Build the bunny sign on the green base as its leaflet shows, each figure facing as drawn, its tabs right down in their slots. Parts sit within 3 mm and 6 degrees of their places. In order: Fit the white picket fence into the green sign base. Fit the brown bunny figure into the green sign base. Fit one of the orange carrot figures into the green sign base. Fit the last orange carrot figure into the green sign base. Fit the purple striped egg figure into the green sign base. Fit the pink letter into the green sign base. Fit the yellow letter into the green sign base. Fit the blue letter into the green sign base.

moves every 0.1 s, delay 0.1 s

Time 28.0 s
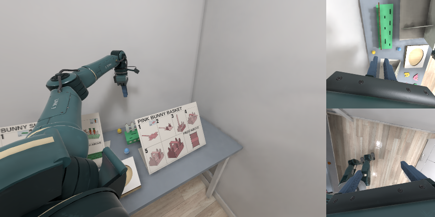C529 R612547208499600500573501432110e582501140 L443568407499600502518502402018e423531336 E541530

B460522514
B454526516
B449528518
B445531520
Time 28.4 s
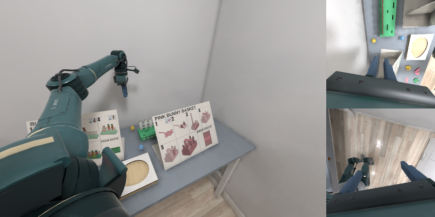C529 R612547208499600500573501432110e582501140 L443568407499600502518502402018e423531336 E541530

B442532521
B439534522
B437535522
B436536523
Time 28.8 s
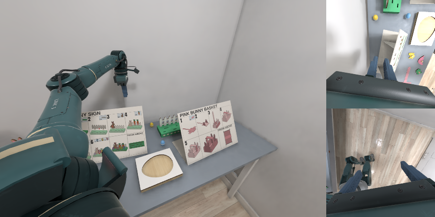C529 R613547208499600500573501432110e582501140 L443568407500600502518502402018e423531336 E541530

B435536523
B436535523
B437535522
B439534522
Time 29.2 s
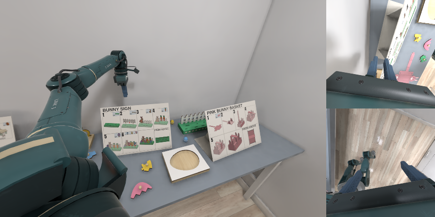C529 R613547208499600500573500432110e582501140 L443568407500600502518502402018e423531336 E541530

B442532521
B445530520
B450528518
B455526516
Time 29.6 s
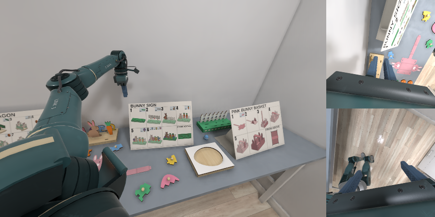C529 R613547208500600500573500432110e582501140 L443568407500600502518502402018e423531336 E541530

B460522514
B466519512
B473515510
B480512507
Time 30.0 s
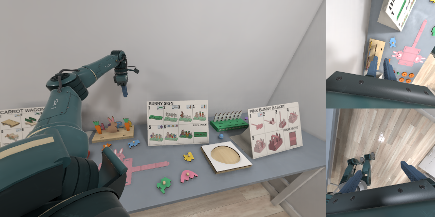C529 R613547208500600500573500432110e582501140 L443568407500600502518502402018e423531336 E541530

B487508505
B494504502
hold
hold
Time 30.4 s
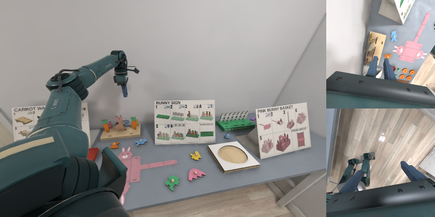C529 R613547208500600500573500432110e582501140 L443568407500600502518502402018e423531336 E541530

hold
hold
L494501501
L489504503
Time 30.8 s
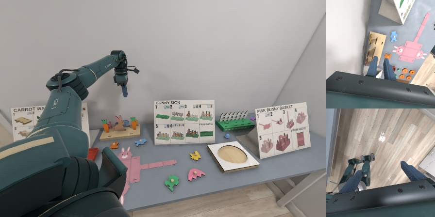C529 R613547208499600500573501432110e582501140 L443568407500600502518502402018e423531336 E541530

L482515504
L477528505
L474539506500501500500
L474544507
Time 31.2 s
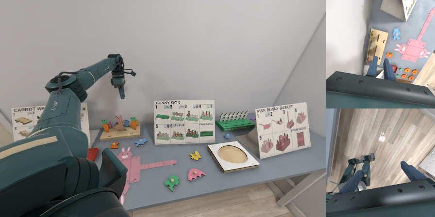C529 R613547208499600500573501432110e582501140 L437574408500600502518502402018e421533336 E541530

L476546506
L479544505
L483538504
L488530503
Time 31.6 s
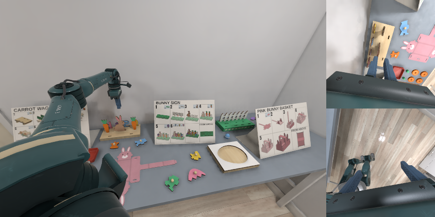C529 R613547208499600500573501432110e582501140 L427593411500600501517501401018e420539336 E541530

L494521501
L498514500
L500507500
hold
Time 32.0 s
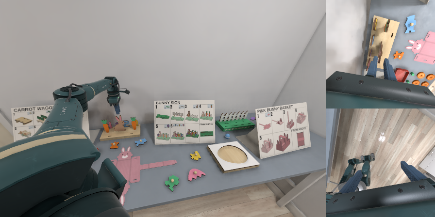C529 R613547208499600500573501432110e582501140 L423603411500600501517502401018e421542336 E541530

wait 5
L501500500
hold
hold
hold
L499510500
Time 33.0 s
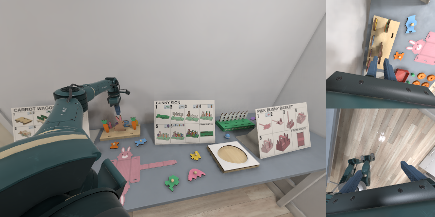C529 R613547208499600500573501432110e582501140 L424603411500600502517502401018e421542336 E541530

L498522500
L498533500
L499538499
L500535498
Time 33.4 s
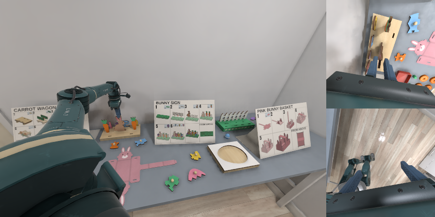C529 R613547208499600500573501432110e582501140 L423611412500600502517502401018e422545337 E541530

L500527498
L500518500
L499512501
L500506501
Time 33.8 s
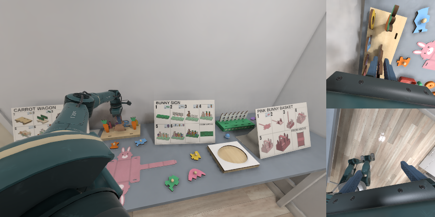C529 R613547208499600500573501432110e582501140 L423623411500600502517502401018e424549338 E541530

hold
hold
L500500500500500500482
L500500500
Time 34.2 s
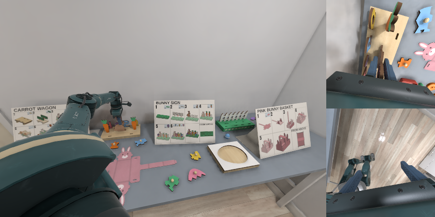C529 R613547208499600500573501432110e582501140 L423625411500600502517502401018e425550338 E541530

hold
hold
hold
hold
L500492500
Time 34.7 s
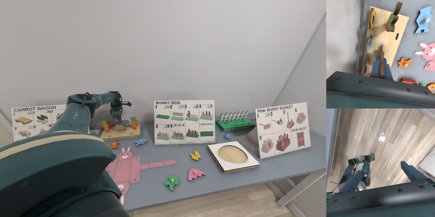C529 R613547208499600500573501432110e582501140 L423625411500600502517502401006e425550338 E541530

L500484500
L500473500
L502465500
L505456501e495483496
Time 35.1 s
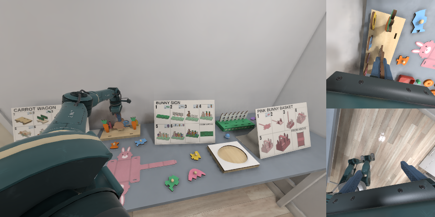C529 R613547208499600500573501432110e582501140 L423617411500600502517502401006e423547337 E541530

L508450501e498480498
L513448499499498500500e499482498
L518450498499496500500
L524454500500495500500
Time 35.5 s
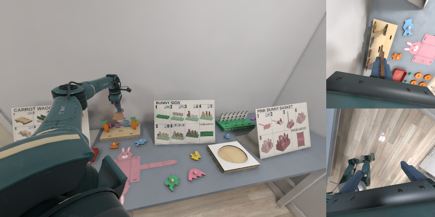C529 R613547208499600500573501432110e582501140 L427596411500600501519501402006e421540336 E541530

L529458503500495501500
L534458502500494501500
L536458501500494500500
L537460500500494500500
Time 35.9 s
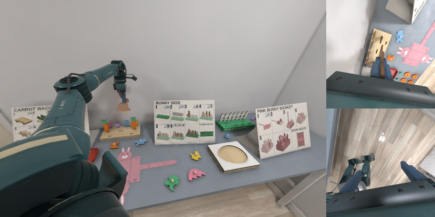C529 R613547208499600500573500432110e582501140 L440578412499600502527502404006e425534338 E541530

L538463500500494500500
L541464500500493500500
L543464500500493499500
L543466500500493499500
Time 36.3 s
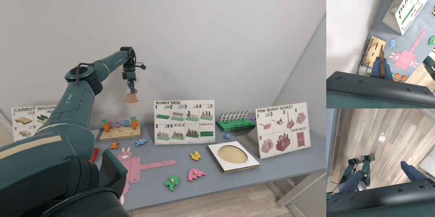C529 R613547208500600500573500432110e582501140 L456562412499600502536502407006e435527341 E541530

L540470499500493500500
L535478499500494500500
L529487500500495500500
L519498500
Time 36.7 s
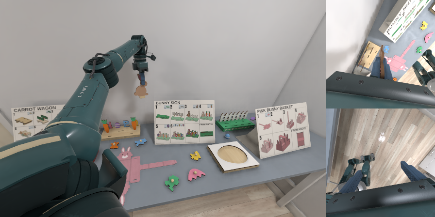C529 R613547208499600500573500432110e582501140 L472551411500600502544502410006e450520342 E541530

L509506501
L502506501
hold
hold
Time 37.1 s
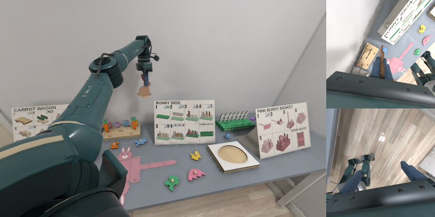C529 R613547208500600500573500432110e582501140 L476552412500600501546501411006e454520343 E541530

hold
B502499499
B508495496
B517490491
B526485486
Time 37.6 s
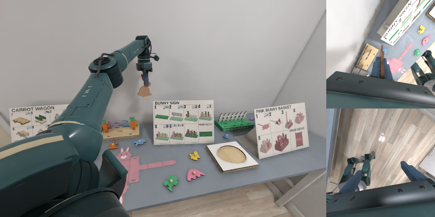C529 R613547208500600500573500432110e582501140 L476552412500600502546501411006e453520342 E541530

B534481482
B541476479
B547472475
B552469472
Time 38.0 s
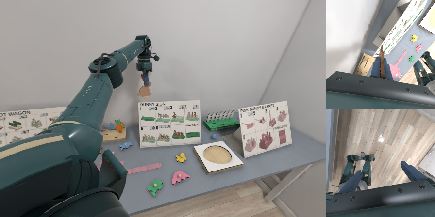C529 R613547208500600500573500432110e580501140 L476552412500600501545501411006e451520341 E541530

B556467470
B559465468
B561463467
B561463467
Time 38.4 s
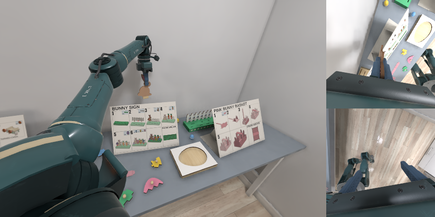C529 R613547208500600500573500432110e580501140 L476552412500600501545501411006e449520341 E541530

B560464468
B557466470
B554468472
B549471474
